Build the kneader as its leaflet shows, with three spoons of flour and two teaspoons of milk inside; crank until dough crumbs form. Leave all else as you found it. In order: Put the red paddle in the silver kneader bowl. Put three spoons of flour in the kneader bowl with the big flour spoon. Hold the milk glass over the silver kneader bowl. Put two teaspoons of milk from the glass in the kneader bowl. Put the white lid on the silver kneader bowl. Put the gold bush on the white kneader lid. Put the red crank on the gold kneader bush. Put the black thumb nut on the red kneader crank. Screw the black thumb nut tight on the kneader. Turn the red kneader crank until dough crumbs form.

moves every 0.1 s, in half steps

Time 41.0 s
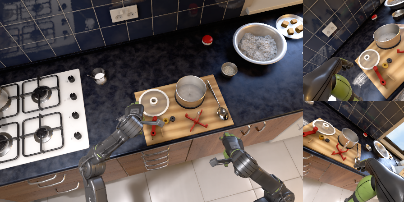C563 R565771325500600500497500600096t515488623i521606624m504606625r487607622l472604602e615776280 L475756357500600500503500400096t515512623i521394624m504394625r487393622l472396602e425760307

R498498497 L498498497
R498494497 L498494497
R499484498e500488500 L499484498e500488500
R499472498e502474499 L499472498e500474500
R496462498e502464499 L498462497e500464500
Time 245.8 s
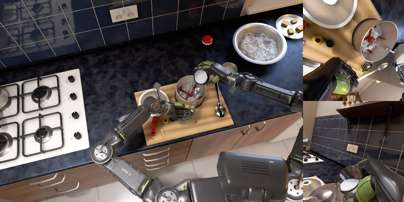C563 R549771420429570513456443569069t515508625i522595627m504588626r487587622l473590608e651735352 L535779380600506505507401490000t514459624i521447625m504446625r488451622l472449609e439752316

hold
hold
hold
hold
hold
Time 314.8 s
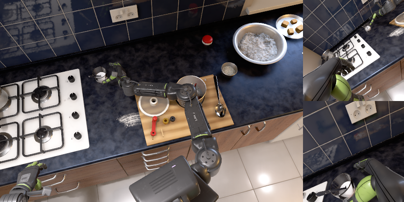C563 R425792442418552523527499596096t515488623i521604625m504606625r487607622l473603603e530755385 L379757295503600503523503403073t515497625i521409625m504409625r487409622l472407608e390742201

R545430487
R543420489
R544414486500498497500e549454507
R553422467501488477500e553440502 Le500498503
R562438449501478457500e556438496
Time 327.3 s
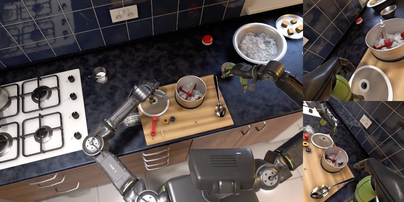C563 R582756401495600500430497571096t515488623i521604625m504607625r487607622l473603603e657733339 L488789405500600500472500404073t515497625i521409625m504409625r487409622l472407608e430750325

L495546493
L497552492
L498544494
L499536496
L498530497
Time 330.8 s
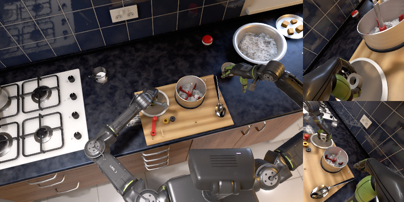C563 R582756401495600500430497571096t515488623i521604625m504607625r487607622l473603603e657733339 L488807404500600500473500404034t515478624i521429625m504429626r488435622l472434609e430759323

hold
hold
hold
hold
hold
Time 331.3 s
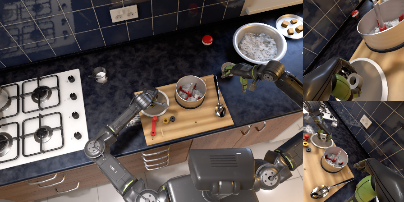C563 R582756401495600500430497571096t515488623i521604625m504607625r487607622l473603603e657733339 L488807404500600500473500404034t515478624i522429625m504429626r488435622l472434609e430759323

hold
hold
hold
hold
hold
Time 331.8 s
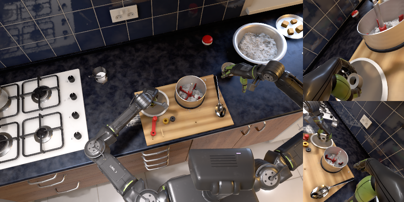C563 R582756401495600500430497571096t515488623i521604625m504607625r487607622l473603603e657733339 L488807404500600500473500404034t515478624i522429625m504429626r488435622l472434609e430759323

hold
hold
hold
hold
hold
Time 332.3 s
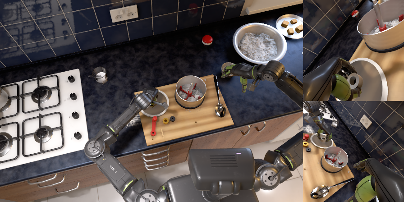C563 R582756401495600500430497571096t515488623i521604625m504607625r487607622l473603603e657733339 L488807404500600500473500404034t515478624i522429625m504429626r488435622l472434609e430759323

hold
hold
hold
hold
hold
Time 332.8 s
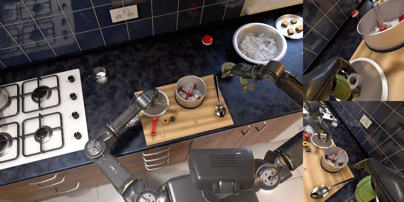C563 R582756401495600500430497571096t515488623i521604625m504607625r487607622l473603603e657733339 L488807404500600500473500404034t515478624i522429625m504429626r488435622l472434609e430759323

hold
hold
hold
L499482498
L497464500
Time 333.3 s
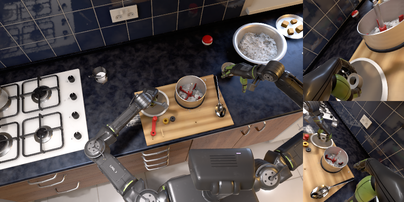C563 R582756401495600500430497571096t515488623i521604625m504607625r487607622l473603603e657733339 L488806404500600500473500404034t515478624i522429625m504429626r488435622l472434609e430759323

L497444500
L496432498e499462506
L499414498t502478494i499512497m500511497
L502400499t502475493i499513496m500512496
L503396498t502472492i499515496
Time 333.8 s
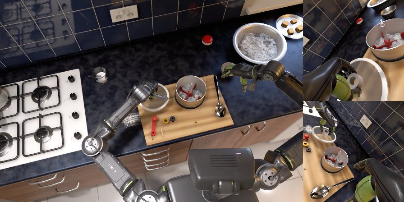C563 R582756401495600500430497571096t515488623i521604625m504607625r487607622l473603603e657733339 L488786405500600500473500404034t515478624i522429625m504429626r488435622l472434609e430749325

L509404499
L530424503
L551446510e537466530
L572472515e551472540
L584490518
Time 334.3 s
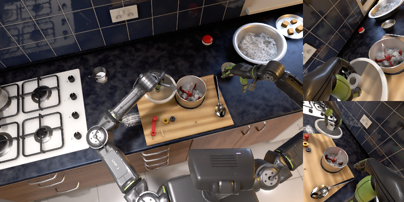C563 R582756401495600500430497571096t515488623i521604625m504607625r487607622l473603603e657733339 L498768407500600500472500404034t515478624i522429625m504429626r488435622l472434609e438739332

L593494520
L593494520
L593494520
L591494521
L591496521e585486530
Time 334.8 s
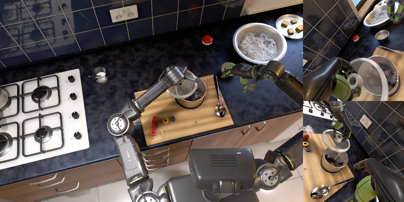C563 R582756401495600500430497571096t515488623i521604625m504607625r487607622l473603603e657733339 L525767413500600500472500404034t515478624i522429625m504429626r488435622l472434609e459736342

L586496520e582486522
L553496512
L516498501
hold
hold
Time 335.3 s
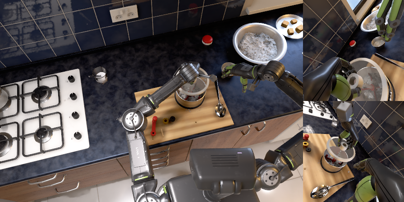C563 R582756401495600500430497571096t515488623i521604625m504607625r487607622l473603603e657733339 L537767416500600500473500404034t515478624i522429625m504429626r488435622l472434609e470735345

hold
hold
hold
L500496497
L500496497
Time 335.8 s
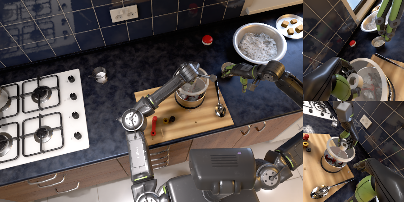C563 R582756401495600500430497571096t515488623i521604625m504607625r487607622l473603603e657733339 L537767416500600500472500404034t515478624i522429625m504429626r488435622l472434609e470735345

hold
hold
hold
hold
hold
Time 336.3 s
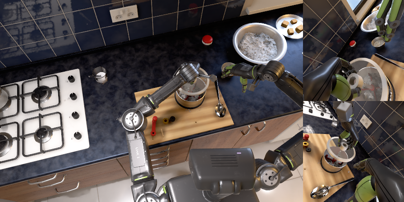C563 R582756401495600500430497571096t515488623i521604625m504607625r487607622l473603603e657733339 L537767416500600500472500404034t515478624i522429625m504429626r488435622l472434609e471735345

hold
hold
L499520496
L501540494
L501546494498500501500
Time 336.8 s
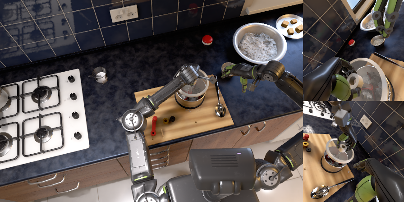C563 R582756401495600500430497571096t515488623i521604625m504607625r487607622l473603603e657733339 L537772415500600500472500404034t515478624i522429625m504429626r488435622l472434609e470737346

L500540497
L500540497
L499538496
L499528496
L499520496
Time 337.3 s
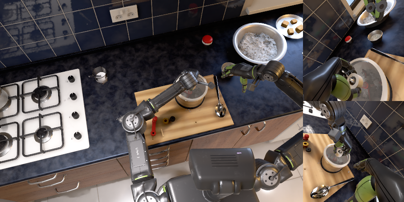C563 R582756401495600500430497571096t515488623i521604625m504607625r487607622l473603603e657733339 L538783415499600499472499404034t515478624i522429625m504429626r488435622l472434609e469743346

L499514496
L499514498
L499514498
L500512497
L499506496
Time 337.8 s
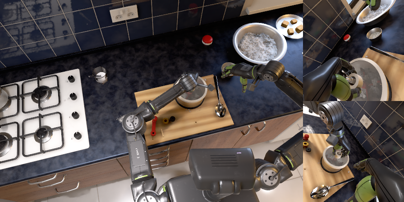C563 R582756401495600500430497571096t515488623i521604625m504607625r487607622l473603603e657733339 L538787415500600499473499404034t515478624i522430625m504429626r488435622l472434609e469746346

hold
hold
hold
hold
hold
